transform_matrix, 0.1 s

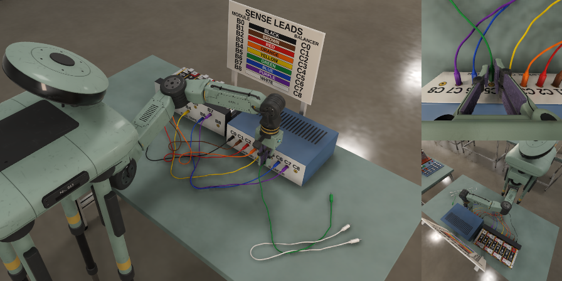R 679 -285 72, -1 0 -100, -2 100 0, 10. Base. Camera -273 -847 1138, 56 49 -67, 66 -75 0
matrix: -1.000 -0.019 -0.008 0.679 -0.019 1.000 0.002 -0.285 0.008 0.002 -1.000 0.072; gripper: 0.010
base: 0.000 0.000 0.000

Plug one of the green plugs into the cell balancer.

matrix: -1.000 -0.020 -0.004 0.691 -0.020 1.000 0.001 -0.285 0.004 0.001 -1.000 0.072; gripper: 0.000
